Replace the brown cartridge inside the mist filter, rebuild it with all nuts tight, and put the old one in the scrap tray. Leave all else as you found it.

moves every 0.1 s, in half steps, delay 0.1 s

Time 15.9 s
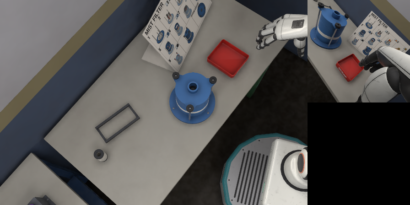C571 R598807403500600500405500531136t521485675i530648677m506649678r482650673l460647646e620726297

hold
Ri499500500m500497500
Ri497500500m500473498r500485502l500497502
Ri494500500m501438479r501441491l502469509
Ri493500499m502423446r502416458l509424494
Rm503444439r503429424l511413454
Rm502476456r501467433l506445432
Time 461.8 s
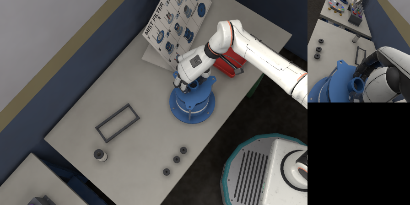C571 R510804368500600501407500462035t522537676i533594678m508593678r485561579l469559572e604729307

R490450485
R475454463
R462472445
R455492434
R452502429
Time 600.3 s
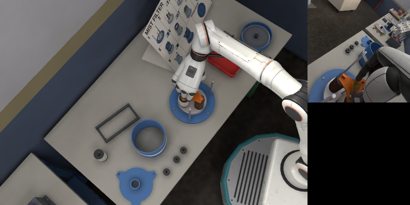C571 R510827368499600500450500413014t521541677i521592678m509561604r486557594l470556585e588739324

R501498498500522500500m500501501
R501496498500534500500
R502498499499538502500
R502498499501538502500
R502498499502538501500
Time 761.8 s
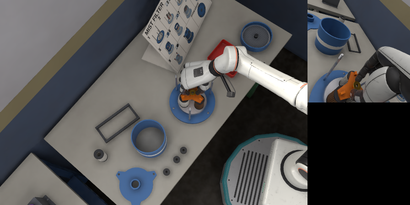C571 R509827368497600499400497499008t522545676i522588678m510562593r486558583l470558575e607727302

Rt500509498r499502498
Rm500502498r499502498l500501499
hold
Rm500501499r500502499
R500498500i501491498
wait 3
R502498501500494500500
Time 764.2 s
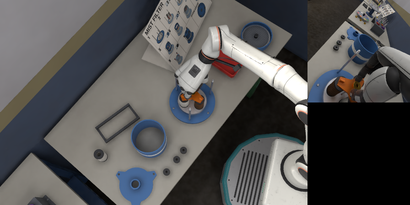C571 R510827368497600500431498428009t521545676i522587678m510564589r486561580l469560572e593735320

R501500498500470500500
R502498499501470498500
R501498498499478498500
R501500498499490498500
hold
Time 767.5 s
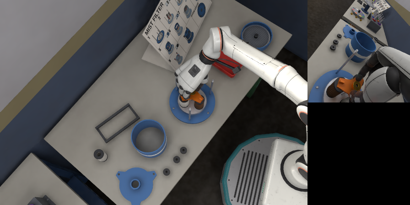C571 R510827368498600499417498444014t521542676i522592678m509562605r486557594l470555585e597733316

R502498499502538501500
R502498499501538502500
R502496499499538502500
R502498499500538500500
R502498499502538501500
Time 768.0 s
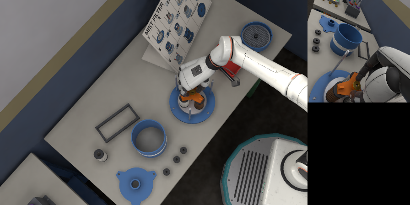C571 R510827368498600499403498478014t521542676i522592678m509562605r486557594l470555585e603729307

R501498498502536501500
R501498498502530501500
R501498498502516501500
hold
hold
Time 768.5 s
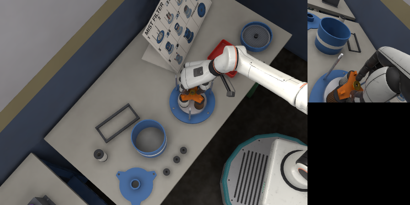C571 R510826368498600500400498499014t521542676i522592678m509562605r486557594l470555585e607727302

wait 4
Rt500504500i500495500
hold
Rt500504500i500494500
Rt501500500i500498499
Rt501504499i501494498m500500499r500500498l500500499
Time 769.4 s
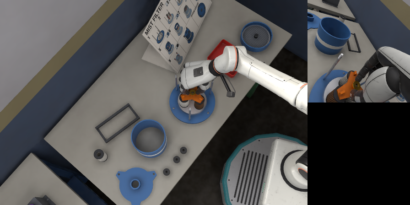C571 R510826368498600500400498499010t521544677i522588679m509562605r486557594l470555585e607727302

Rt501508498i502491497m500500495r500500496l501500496
Rt501510497i502490497r500500496
Rm500500495r500500496l501501496
Rm500500496r500500496l501501496
Rm500500496r500500496
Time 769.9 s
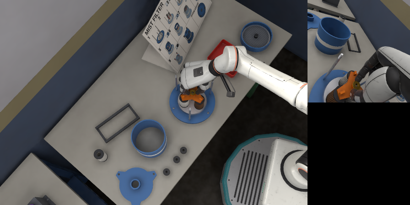C571 R509827368498600500400498499008t522545676i523587678m509562600r486557589l471556580e607727302

Rm500500496r500501496l500501497
Rm500500496r499501496l500501497
Rm500500496r499501496l500501497
Rm500500496r499501496l500501497
Rm500500496l500501497
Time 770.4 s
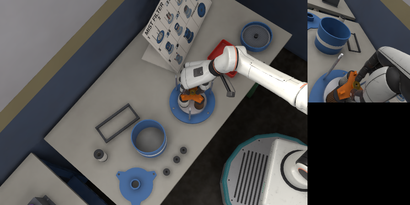C571 R509827368498600500400498499008t522545676i523587678m509562593r486558583l470558575e607727302

hold
Rm500501498r500502498l500501499
hold
hold
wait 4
R502498499500494500500
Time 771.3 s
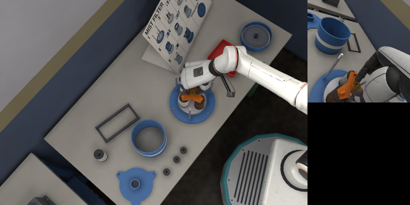C571 R509827368498600500400498499009t522545676i523587678m509564589r486560580l469559572e607727302

R502498499500480500500
R502500499500468500500
R500500500500462500500
R500498500500462500500
R500498500500464500500
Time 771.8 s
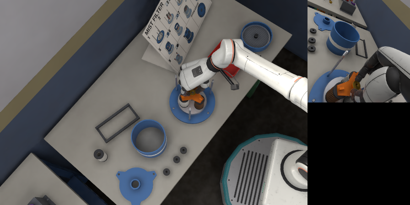C571 R510827368497600500404498470009t522546676i523587678m509564589r486560580l469559572e603729308

R502498501500462500500
R502500501500462500500
R502500501498464499500
R500498500498464499500
R500498500500462500500
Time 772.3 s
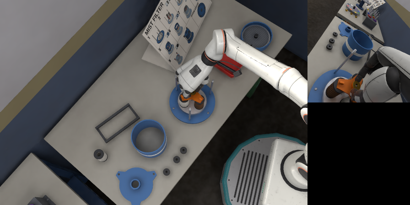C571 R510827368497600500421497439009t522545676i523587678m509564589r486560580l469559572e596733317

R501500498501462498500
R502500499501462498500
R501498498501462498500
R501498498501466498500
R500500500499478498500
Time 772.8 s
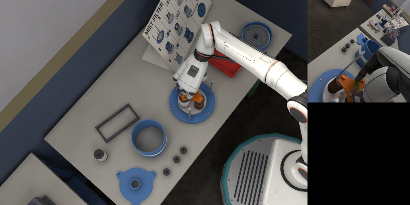C571 R510827368496600501448499415009t522545676i523587678m509564589r486560580l469559572e589738323

hold
R502498499
hold
R502498499500500500500
hold
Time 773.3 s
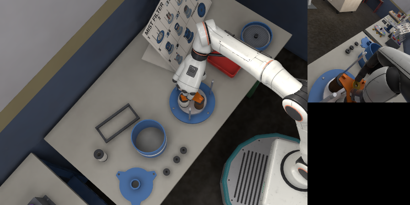C571 R510827369497600500451498413009t522545676i523587678m509564589r486560580l469559572e588739325

R500496500
hold
R502496499
hold
R502496499
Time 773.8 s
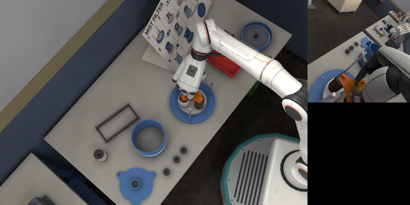C571 R510826369497600500451498413009t522545676i523587678m509564589r486560580l469559572e588739325

hold
R501496498
R501496498
hold
R502496499
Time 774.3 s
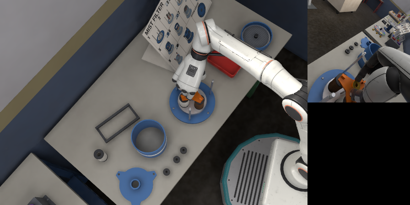C571 R510826369497600500451498413009t522545676i523587678m509564589r486560580l469559572e588739325

hold
hold
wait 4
R502494499t500512497i502486496r499501499
R502490499t500513497i502485496
R502486499
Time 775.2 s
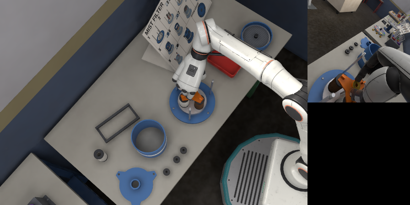C571 R510825369497600500451498413008t522545676i523586678m509563589r485560579l469559572e588739324

R502486499t500514496
R501486498
R501486498
R501488498
R502492501
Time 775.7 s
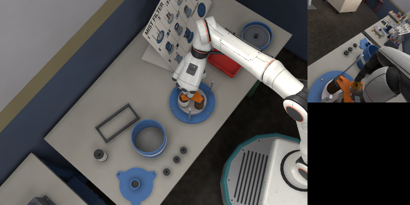C571 R510822369497600500451498413008t521546676i523586678m509563589r485560579l469559572e588739324

hold
hold
hold
R501494496
R503486497
R502476499
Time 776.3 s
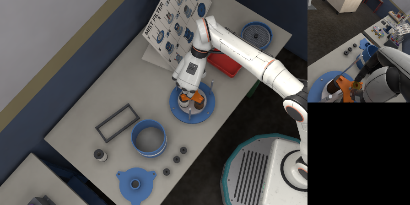C571 R510821369497600500451498413008t521546676i523587678m509563589r485560579l469559572e589738324

R502470501
R501460498
R501448498
R502442499
R506440502
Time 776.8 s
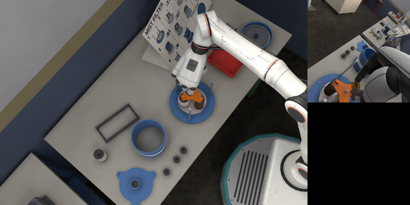C571 R510810369497600500451498413008t521546676i523587678m509563589r485560579l469559572e590738323

R513442504
R524446505
R538458511500502500500
R549470517500506500500
R555484518499516498500
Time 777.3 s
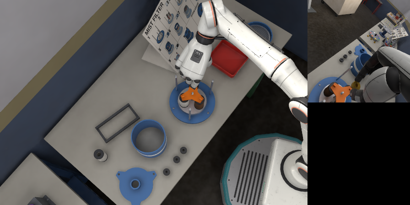C571 R516797371496600500450498413008t521546676i523587678m509563589r485560579l469559572e594735321

R558492517499526498500
R559498518500530500500
R559498520500530500500
R557500519501530498500
R557502519501530498500
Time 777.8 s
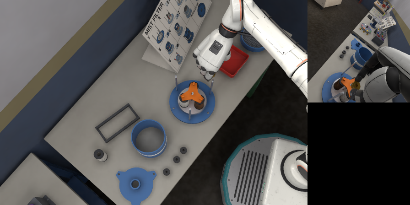C571 R531795377497600500430498429008t521546676i523587678m509563589r485560579l469559572e604730314

R557500519500530500500
R558498522502530501500
R557500519502530499500t502514496
R558502517501530498500
R557500519501530498500
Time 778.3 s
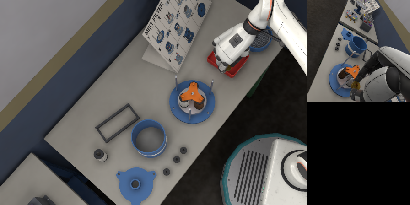C571 R547796382497600501412498452008t522546676i523587678m509563589r485560579l469559572e612728306

R559500520502530499500
R557506519502530499500
R555512518501530498500
R549522517501530498500
R544530515502530499500
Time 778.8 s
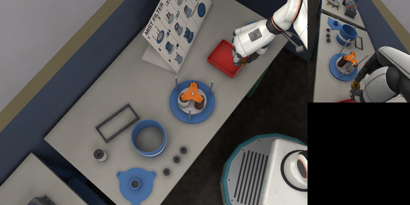C571 R562798388498600501402498480008t522546676i523586678m509563589r485560579l469559572e616726299

R533542510502530499500
R524552505502530501500
R510558501502530501500
R502556501502526499500
R498558499502516499500
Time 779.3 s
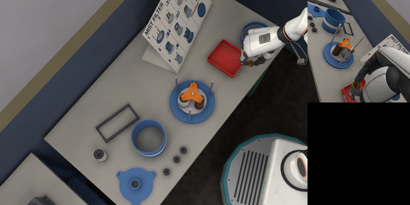C571 R569812390498600501400498509008t522546676i523586678m509563589r485560579l469559572e618726293

R499558498
R499558496
R499558498
R499560498
R501560498
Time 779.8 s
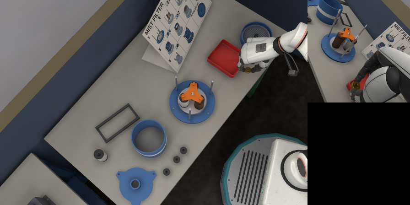C571 R568829390499600502401499514008t522546676i523586678m509563589r485560579l469559572e617726297

R501558498
R501556498
R501554498
R502550499
R502542499
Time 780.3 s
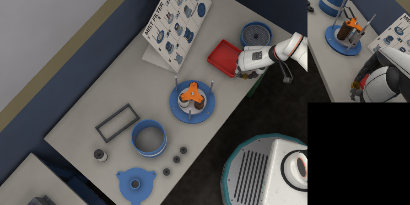C571 R569845390499600502401499513008t522546676i523586678m509563589r485560579l469559572e616727305

R500532500
R501522498
R499514498
hold
hold
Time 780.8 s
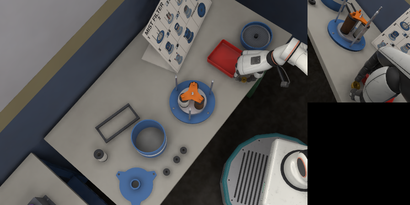C571 R569852390499600502401498513008t522546676i523586678m509563589r485560579l469559572e616728308

hold
R501500498
R502502499
R502504501
R500504500
